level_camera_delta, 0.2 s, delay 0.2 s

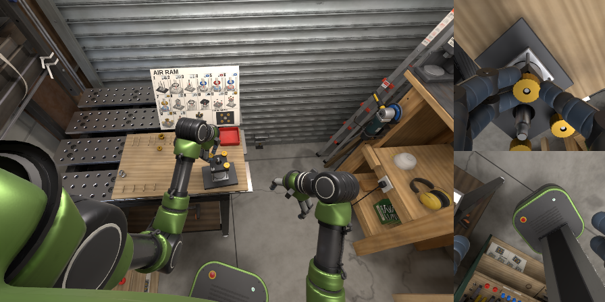R 204 672 252, 0 100 0, 69 0 -73, 109, tips 0 -64 146, 12 62 147, -12 63 147. L -64 703 453, 0 100 0, 57 0 82, 14, tips 0 16 145, 12 -16 146, -12 -14 146. Base. Camera 859, 0 83 56, 100 0 0

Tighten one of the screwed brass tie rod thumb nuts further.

R500500500500500500501t500500500i500500500m500500500 L501500499500529500486t500476488i500520491m500518491 B500500500
